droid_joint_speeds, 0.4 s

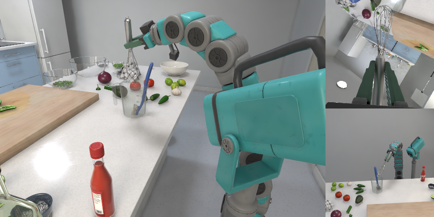R joints -39 -1 1 9 -22 25 -18, 476 171 1233, 92 29 -28, -39 81 -44, 19. Torso joints 205. Camera -230 435 1332, 79 -44 -42, -48 -88 2

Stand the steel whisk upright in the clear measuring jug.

[0.15, 0.07, 0.00, -0.09, 0.02, 0.05, 0.59, 1.00, 0.000]
